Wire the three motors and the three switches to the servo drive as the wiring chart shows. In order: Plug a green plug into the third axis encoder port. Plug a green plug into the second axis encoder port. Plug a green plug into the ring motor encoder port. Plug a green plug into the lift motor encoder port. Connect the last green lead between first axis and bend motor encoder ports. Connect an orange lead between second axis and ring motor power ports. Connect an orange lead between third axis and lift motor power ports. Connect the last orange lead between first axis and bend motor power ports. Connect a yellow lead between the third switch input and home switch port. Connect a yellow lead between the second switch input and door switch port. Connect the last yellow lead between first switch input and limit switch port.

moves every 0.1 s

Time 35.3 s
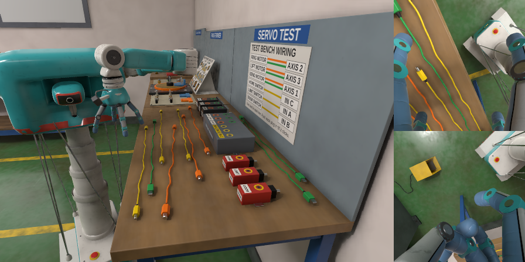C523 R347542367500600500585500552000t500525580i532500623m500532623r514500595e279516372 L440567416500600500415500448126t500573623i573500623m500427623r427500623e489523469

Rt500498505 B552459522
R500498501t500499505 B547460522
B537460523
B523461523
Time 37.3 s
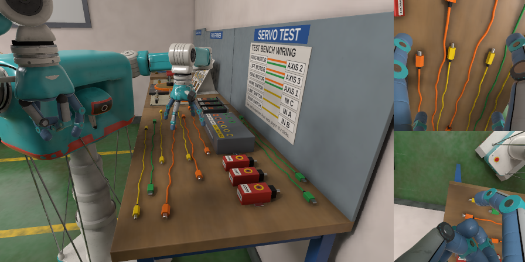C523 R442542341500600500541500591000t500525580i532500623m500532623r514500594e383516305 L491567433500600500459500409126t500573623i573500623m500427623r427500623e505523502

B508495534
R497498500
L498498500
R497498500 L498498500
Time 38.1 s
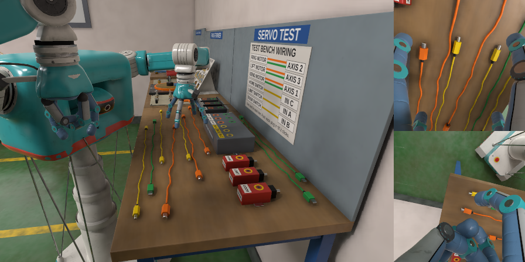C523 R447542342500600500537500593000t500525580i532500623m500532623r514500594e392516303 L492567436500600500463500407126t500573623i573500623m500427623r427500623e503523507

Rt500498505 L499498500
hold
hold
Lt500499499i499500499m500501499r501500499 B500500500
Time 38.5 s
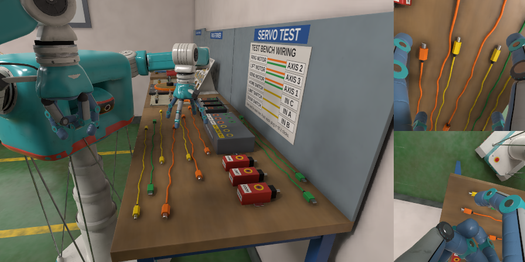C523 R447542342500600500537500593000t500525580i532500623m500532623r514500594e392516303 L492567436500600500463500407126t500573623i573500623m500427623r427500623e503523507

Lt500490503i487500504m500513504r513500504
Lt500476506i485500504m500515504r515500504
Lt500476506i484500504m500516504r516500504
Rr504500491 Lt500473503i484500503m500516503r516500503
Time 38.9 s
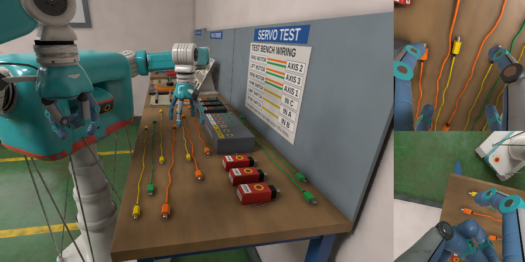C523 R447542342500600500537500593000t500525580i532500623m500532623r514500594e392516303 L492567436500600500463500407092t500549629i557500627m500443627r443500627e503523507

Lt500470497i484500502m500516502r516500502
Lt500470494i484500501m500516501r516500501
Rt500498505 Lt500471489i485500500m500515500r516500500
Lt500473485i488500499m500512499r516500499
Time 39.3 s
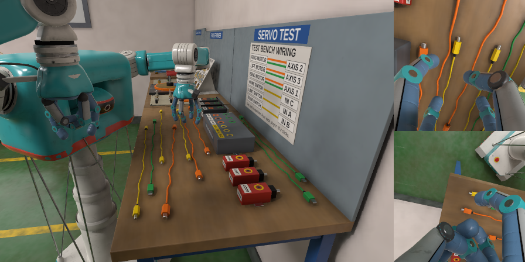C523 R447542342500600500537500593000t500525579i532500623m500532623r514500594e393516303 L492567436500600500463500407036t500511621i538500628m500462628r462500629e503523507

Lt500476482i492500499m500508499r515500498
Rt500498506 Lt500480483i494500498m500506498r515500497
Lt500484485i495500498m500505498r515500496
Lt500487487i496500498m500504498r515500495
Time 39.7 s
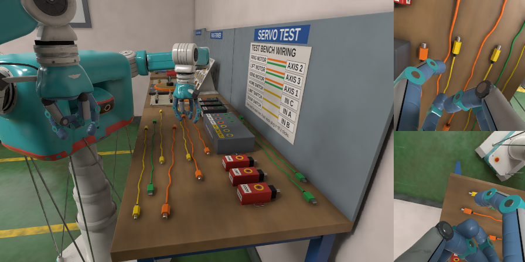C523 R447542342500600500537500593000t500525580i532500623m500532623r514500594e393516303 L492567436500600500463500407002t500485600i530500626m500470626r480500625e503523507

Lt500489484i496500498m500504498r514500495
Lt500493487i496500497m500504497r514500493
L498497500t500497493i496500498m500504498r513500493
Rt500498505 Lt500500496r513500492
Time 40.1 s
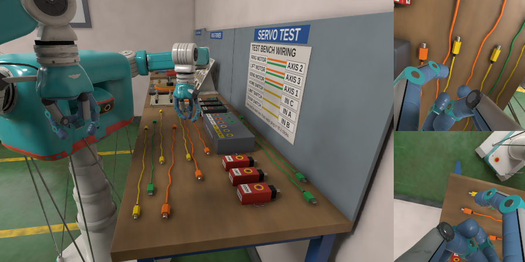C523 R447542342500600500537500593000t500525579i532500623m500532623r514500594e393516303 L492567436500600500463500407000t500477586i526500624m500474624r497500617e503523507

Lt500500497r512500492
Lr511500491
Lr511500490
Lr510500490
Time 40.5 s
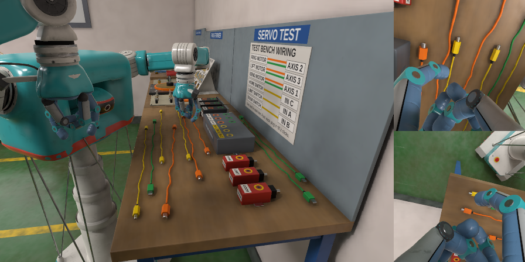C523 R447542342500600500537500593000t500525579i532500623m500532623r514500594e393516303 L492567436500600500463500407000t500477584i525500624m500475624r510500607e503523507

Rt500499506 L497498500499500501500r509500490
L494499499499500503500t500500501r506500491e500499501
L489500498498500505500e500497501
L485500497497499507500t500500502r504500493e500496502
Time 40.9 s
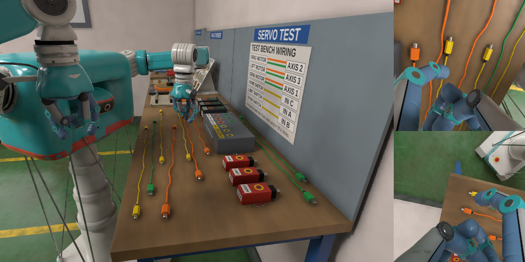C523 R447542342500600500537500593000t500526580i532500623m500532623r514500594e392516303 L489567435495600498463497407000t500476583i525500623m500475623r514500601e503522507

Re499499500 L481500496497498510500r504500493e500496503
Rt500498505e499500500 L477499495496498512500r504500493e500495503
L474498494495497514500r504500493e499495503
L471495493495495516500r504500493e500494505
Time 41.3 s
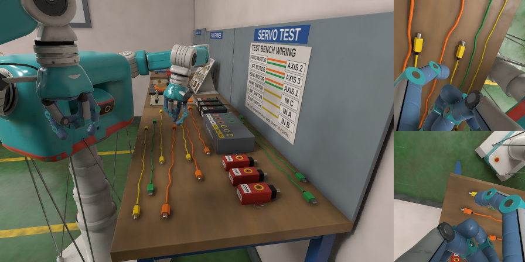C523 R447542342500600500537500593000t500526580i532500623m500532623r514500594e392516303 L478568432475596491469483406000t500475583i525500623m500475623r514500599e503520509

Re500500500 L468493493494493519500t500501502e500494506
L466491492494491521500r504500492e499494507
L466488490495489522500e499494506
L468482487495486524500r504500492e498490506
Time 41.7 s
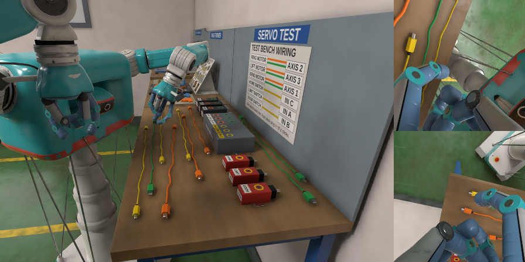C523 R447542342500600500537500593000t500525580i532500623m500532623r514500593e392516303 L462563428449583477492468405000t500475582i525500623m500475623r515500597e502517511

L470481486496483525500t500501503r504500492e498492507
L476477484497480526500r504500492e498492508
Rr504500491 L483474481498476527500r504500492e498491509
L493473476499472528500r504500492e497491508
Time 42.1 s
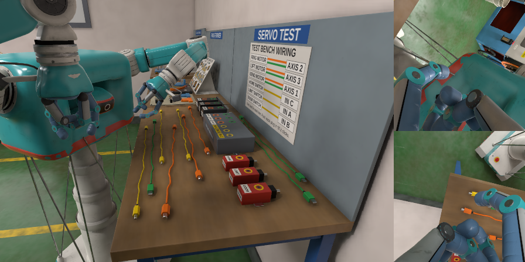C523 R447542342500600500537500593000t500525579i532500623m500532623r514500594e392516303 L453553419432557453536470412000t500475582i525500623m500475623r515500596e501513514

Rt500498505 L506472470499469527500e497491506
L521473465500465526500r504500492e497491504
L534475465501462526500e497489503
Rt500498506 L546481469503459525500
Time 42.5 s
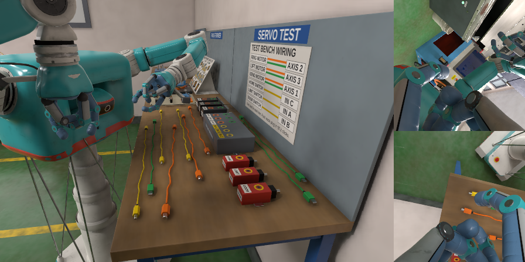C523 R447542342500600500537500593000t500525579i532500623m500532623r514500594e393516303 L465542403450533420584495446000t500475581i525500623m500475623r514500596e500508516

L556488475505457523500
L564497485506456523500
L568505496508455522500e496488503
L570513508510454521500
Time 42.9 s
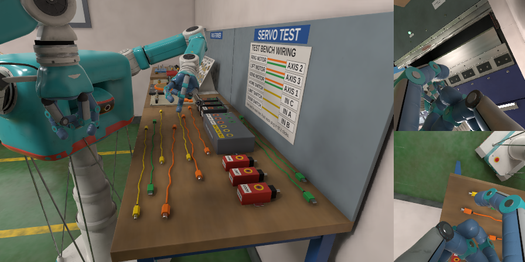C523 R447542342500600500537500593000t500525580i532500623m500532623r514500593e392516303 L495542398499533406595530510000t500475581i525500623m500475623r515500596e498503517

L570522521513454519500
Rt500498505 L565526534514454518500r504500492e495489503
L556528545515455517500r504500492
L545530556517456516500
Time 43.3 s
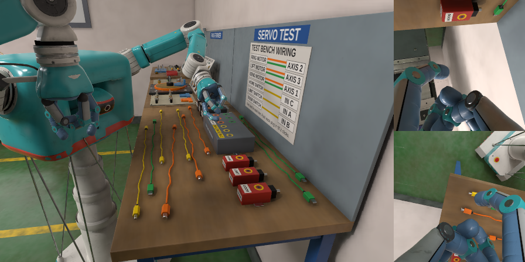C523 R447542342500600500537500593000t500525579i532500623m500532623r514500594e392516303 L523556416545558432554543573000t500475581i525500623m500475623r514500596e496498519

L535527563518457515500
Rt500498506 L524524568518459514500
L515519571519461514500
L506513570519463513500
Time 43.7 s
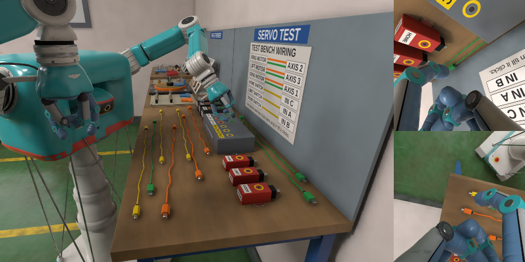C523 R447542342500600500537500593000t500525580i532500623m500532623r514500593e392516303 L533567447556581485492524597000t500475581i525500623m500475623r514500595e494494521

L497506566519466512500
L489501562519468511500
L483497556518471511500
L480492550517474511500e496491500
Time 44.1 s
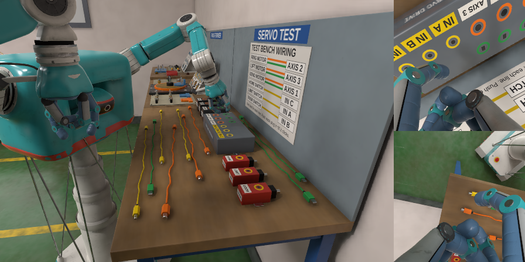C523 R447542342500600500537500593000t500525579i532500623m500532623r514500594e392516303 L527568475537588530447493585000t500475581i525500623m500475623r515500595e492492523

Rt500498505 L478489544516477511500r504500492
L477487537515480510500
L477487531514483509500
Rt500498506 L479485526512485508500t500502504
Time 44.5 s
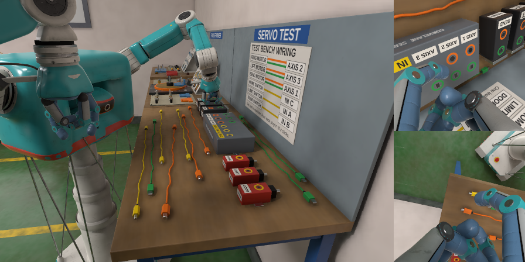C523 R447542342500600500537500593000t500525579i532500623m500532623r514500593e392516303 L516563491511582556428467562000t500475581i525500623m500475623r514500595e491489524

L482485521510487508500
L484487517509489507500
L487489513507492505500t500501505e497496499
L491491509505494503500
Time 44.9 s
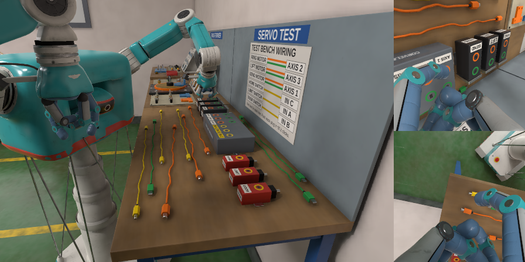C523 R447542342500600500537500593000t500525579i532500623m500532623r514500593e392516303 L510558498495575566424454546000t500475581i525500623m500475623r515500595e489487525

L494493506504496502500
L496496504
Rt500498505 Lr504500492
hold
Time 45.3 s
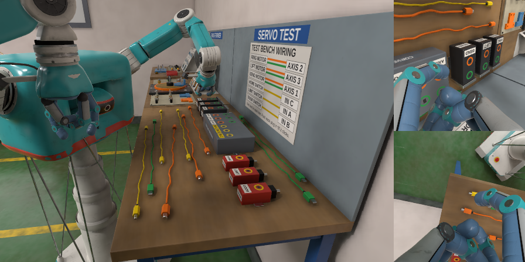C523 R447542342500600500537500593000t500525579i532500623m500532623r514500593e392516303 L509557499492573568423452543000t500475581i525500623m500475623r514500595e489487525

Rt500498506
Lt500502504
L501499501
L504499502
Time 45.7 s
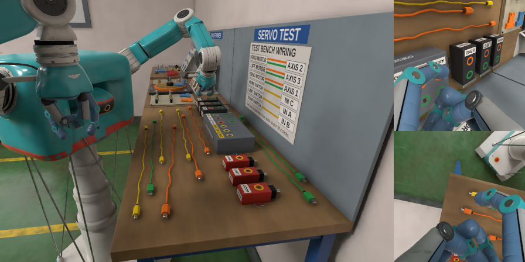C523 R447542342500600500537500593000t500526580i532500623m500532623r514500593e392516303 L509557499492573568424452543000t500475580i525500623m500475623r515500595e489487525

L510501505t500501505
L517503508
L524504511
L530505514
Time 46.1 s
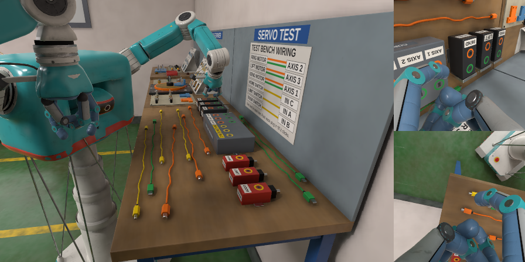C523 R447542342500600500537500593000t500525579i532500623m500532623r514500593e392516303 L518559503492573568424452543000t500475581i525500623m500475623r515500595e490489525

Rt500498505 L532506516500500500500
L532507516
Rt500498506 L531507515
L531508514t500502504e506510494
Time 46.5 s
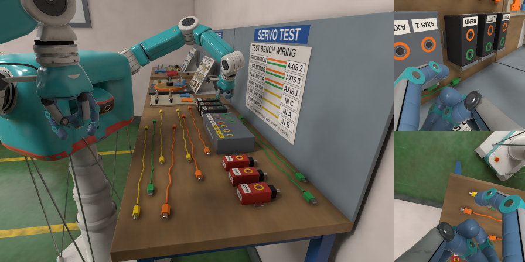C523 R447542342500600500537500593000t500526579i532500623m500532623r514500593e392516303 L532563510491573568424451542000t500475581i525500623m500475623r514500595e493495525

L532508514
L533507515
L531507515500500500500
L526506513
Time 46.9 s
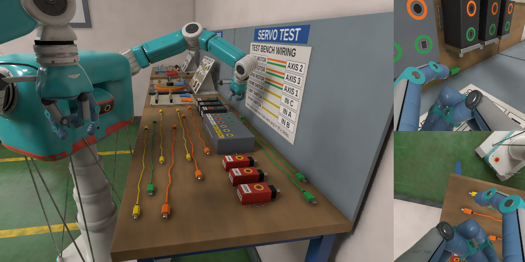C523 R447542342500600500537500593000t500526579i532500623m500532623r514500593e392516303 L547567517491573568424451542000t500475580i525500623m500475623r515500595e497501522

L520504510
L514502507r504500492
Rt500498505 L507500504r504500492
L502499501
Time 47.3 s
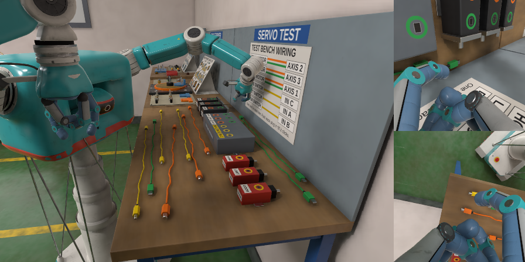C523 R447542342500600500537500593000t500526579i532500623m500532623r514500593e392516303 L552568519491573568424451542000t500475580i525500623m500475623r515500595e498505519

Rt500498506
hold
hold
L499498501
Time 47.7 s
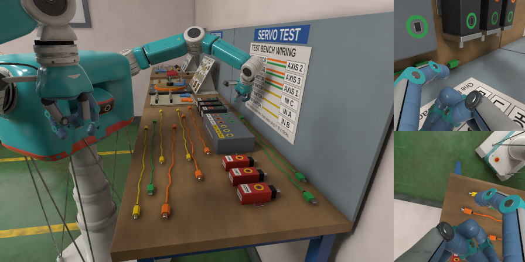C523 R447542342500600500537500593000t500526580i532500623m500532623r514500593e392516303 L552568519491573568424451542000t500475580i525500623m500475623r515500595e498505519

L500499501
L501501502
L501503503
L502503503500499499500
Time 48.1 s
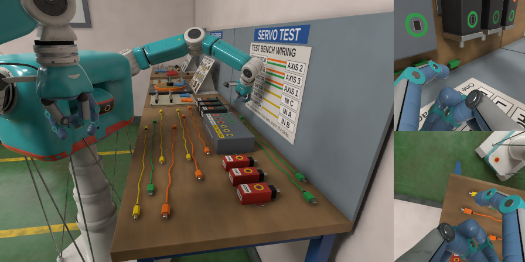C523 R447542342500600500537500593000t500526579i532500623m500532623r514500593e392516303 L553570520491573568423451542000t500475581i525500623m500475623r515500594e499506519

Rt500498505 L502503503r504500492
L501503502
Rt500498506 L501503502
L501502503499499499500
